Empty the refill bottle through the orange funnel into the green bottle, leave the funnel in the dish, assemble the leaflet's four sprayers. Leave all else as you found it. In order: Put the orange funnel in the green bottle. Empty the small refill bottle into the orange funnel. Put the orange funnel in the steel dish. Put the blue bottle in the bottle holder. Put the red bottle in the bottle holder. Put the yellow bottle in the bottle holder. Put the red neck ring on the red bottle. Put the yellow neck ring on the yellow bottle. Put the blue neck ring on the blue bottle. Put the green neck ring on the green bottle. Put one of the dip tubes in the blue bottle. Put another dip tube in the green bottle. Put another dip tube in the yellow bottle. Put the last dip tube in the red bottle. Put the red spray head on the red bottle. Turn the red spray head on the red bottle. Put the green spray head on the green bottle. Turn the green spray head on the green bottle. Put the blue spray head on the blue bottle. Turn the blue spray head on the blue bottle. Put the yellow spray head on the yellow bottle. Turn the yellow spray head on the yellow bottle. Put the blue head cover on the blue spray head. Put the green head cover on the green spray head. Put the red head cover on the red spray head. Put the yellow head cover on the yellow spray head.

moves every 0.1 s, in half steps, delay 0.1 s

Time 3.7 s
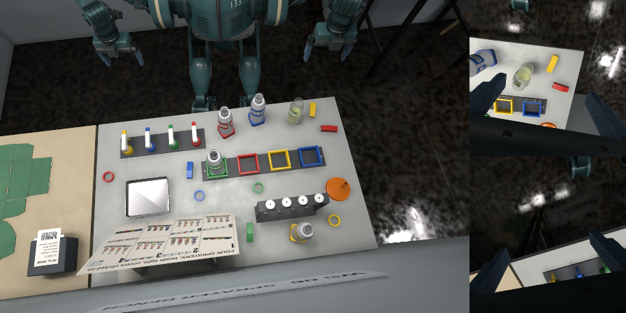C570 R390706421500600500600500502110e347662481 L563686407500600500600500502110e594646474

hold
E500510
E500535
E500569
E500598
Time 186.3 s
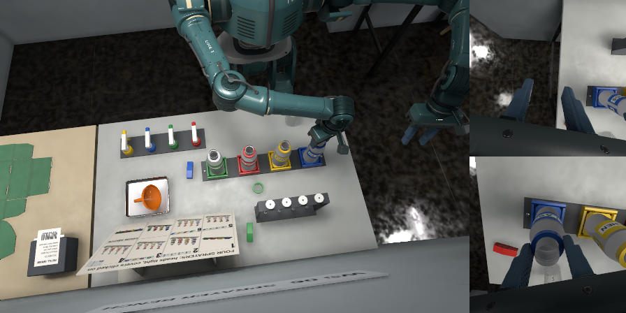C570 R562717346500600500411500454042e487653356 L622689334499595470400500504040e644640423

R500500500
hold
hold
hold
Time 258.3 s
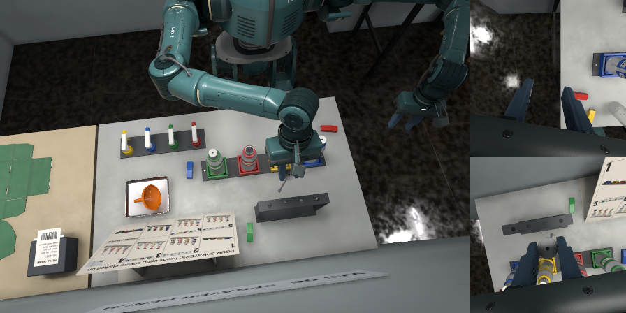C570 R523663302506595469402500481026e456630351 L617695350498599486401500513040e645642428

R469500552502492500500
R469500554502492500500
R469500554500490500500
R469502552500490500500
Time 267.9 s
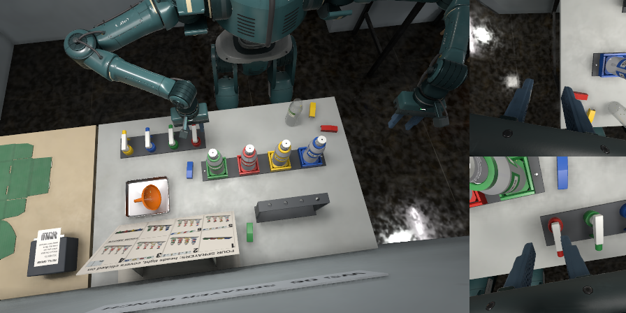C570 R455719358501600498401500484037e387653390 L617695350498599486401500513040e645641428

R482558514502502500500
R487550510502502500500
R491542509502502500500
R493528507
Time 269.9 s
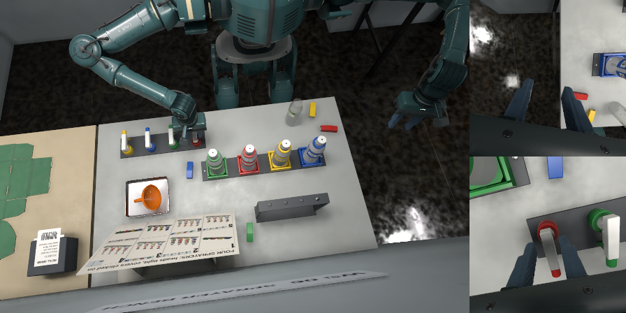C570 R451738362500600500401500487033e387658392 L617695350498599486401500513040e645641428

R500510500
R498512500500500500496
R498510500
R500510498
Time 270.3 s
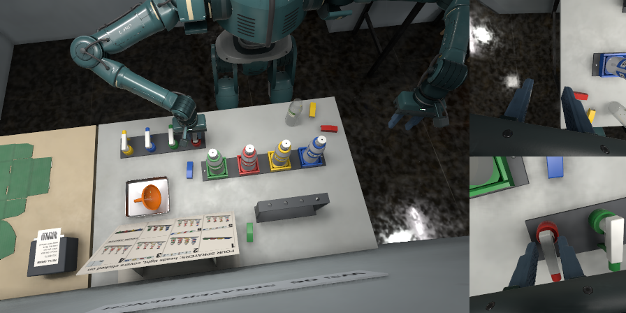C570 R451740362500600500401500488029e387659392 L617695350498599486401500513040e645641428

R502510498
R500510500
R500508502
hold
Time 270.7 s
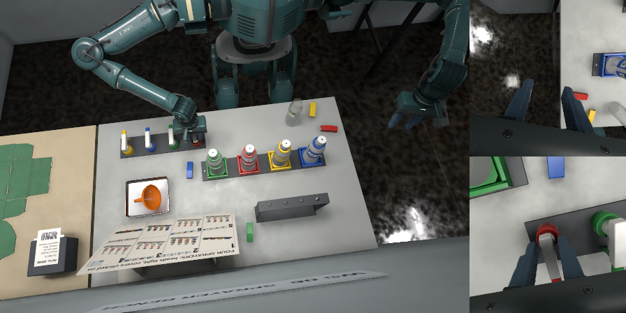C570 R451742362500600500401500487029e388660391 L617695350498599486401500513040e645641428

R500502500
hold
hold
R500500500500500502493
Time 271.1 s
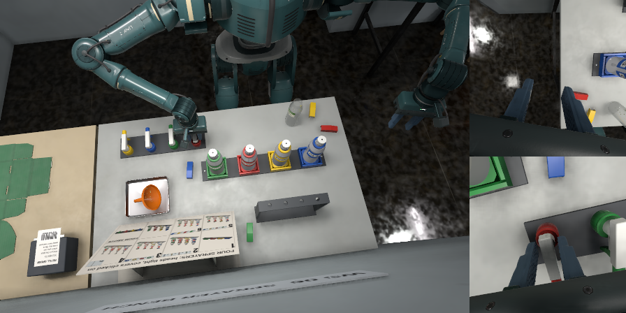C570 R451743362500600500401500487029e388660391 L617695350498599486401500513040e645641428

hold
R500500500500500500493
hold
R500500500500500500493
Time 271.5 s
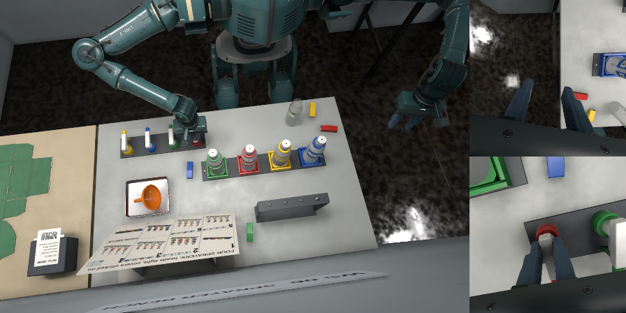C570 R451743362500600500401500487016e388660391 L617695350498599486401500513040e645641428

hold
R500500500500500500494
hold
hold
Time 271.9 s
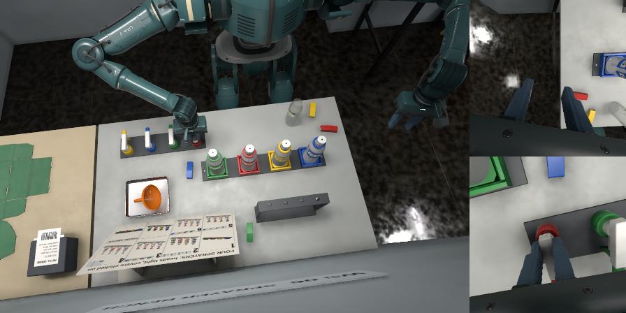C570 R451743362500600500401500487015e388660391 L617695350498599486401500513040e645641428

hold
hold
R500498500
R500494500
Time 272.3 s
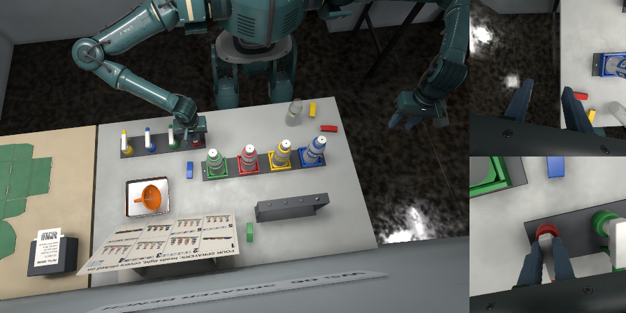C570 R451743362500600500401500487015e388660391 L617695350498599486401500513040e645641428

R500488500
R500484500
R500476500
R500466500
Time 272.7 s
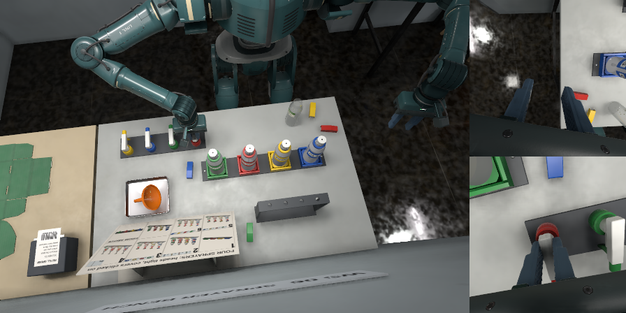C570 R451740362500600500401500488015e387660392 L617695350498599486401500513040e645641428

R502456500
R502450500502496500500
R502446498502488500500
R502446496500478500500
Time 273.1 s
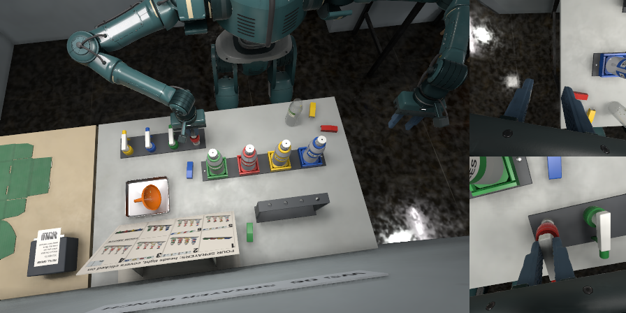C570 R452730362500600500401500485015e386657393 L617695350498599486401500513040e645641428

R504448497500466500500e498478498
R509452495500456500500
R511456493500448500500
R511460495502444500500
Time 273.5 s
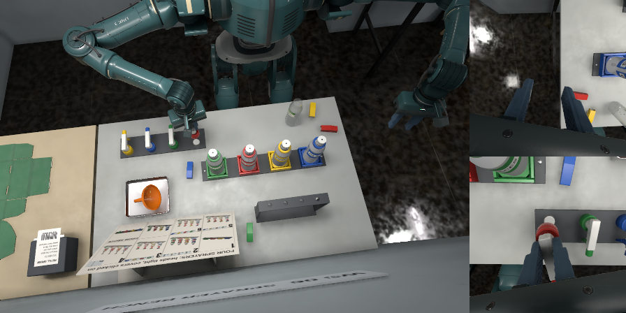C570 R453720361500600500409500459015e386653393 L617695350498599486401500513040e645642428

R511462495502440500500
R511462495500440500500
R511460495500440500500
R511460495500440500500
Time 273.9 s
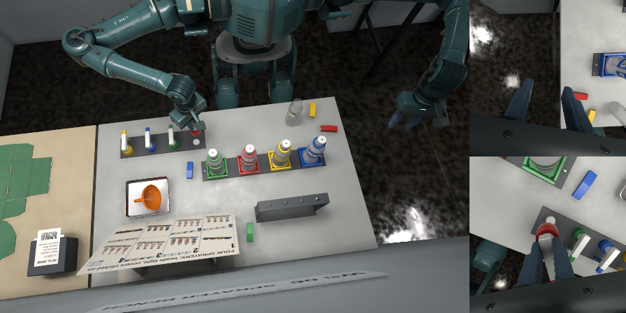C570 R455711360499600500434500424015e387651391 L617695350498599486401500513040e645642428

R511460493500440498500
R511460493500440498500
R511462493500440500500
R513464494500438500500e511484481
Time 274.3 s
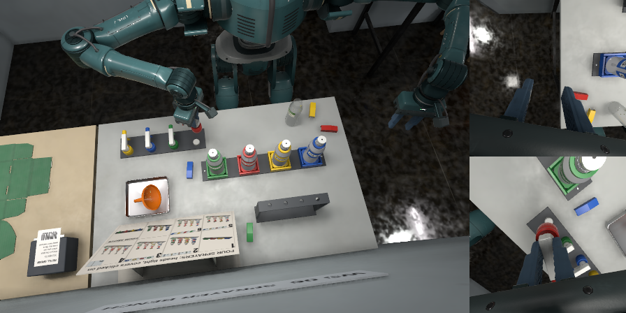C570 R457703359500600500473500404015e388649388 L617695350498599486401500513040e645642428

R517468492500438500500
R523472491500440500500
R528476489502440500500
R530478490500440500500
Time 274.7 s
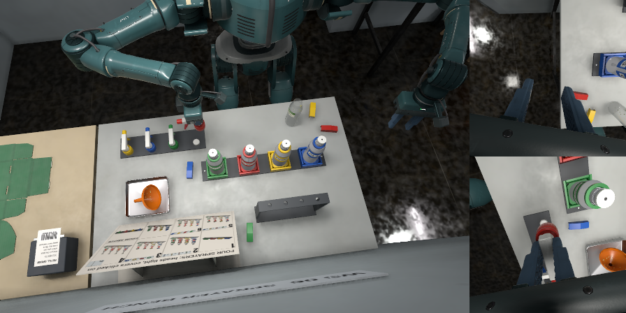C570 R461696357500600500518500402015e390647384 L617695350498599486401500513040e645642428

R532482488500440500500
R536484488500440500500
R538484489500440500500e529490465
R536484488500440500500
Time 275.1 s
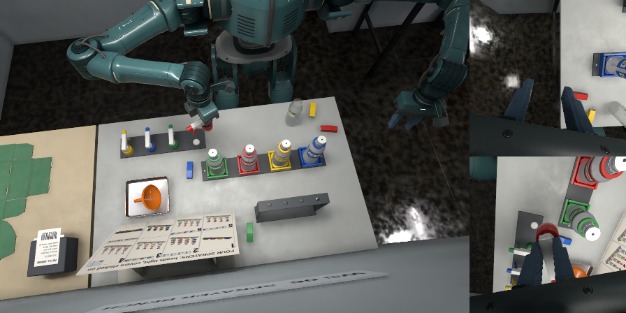C570 R468692355500600501559501419015e396646376 L617695350498599486401500513040e645642428

R536482488500440500500
R536482487500440498500
R536486487500440498500
R538488487500440500500
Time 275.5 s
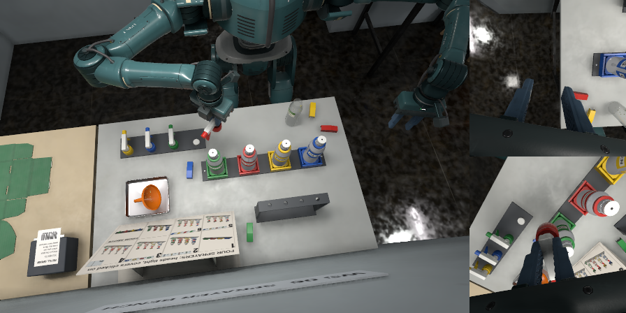C570 R476688352500600500588500452015e403644369 L617695350498599486401500513040e645642428

R538490485500440500500
R537494483500440500500e536492474
R535498480500440500500
R535500478498440500500
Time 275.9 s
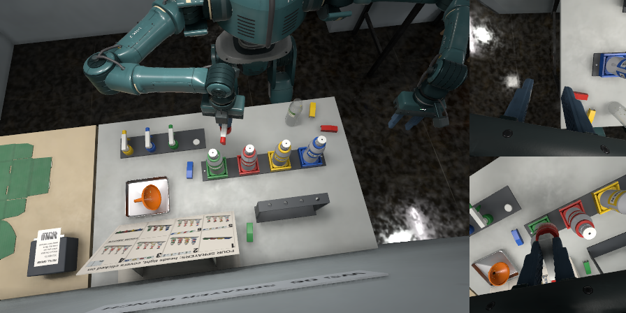C570 R484687349500600501600500495015e410644363 L617695350498599486401500513040e645642428

R535502478498440500500
R535504480500438500500
R535504480500438500500
R535504480500440498500
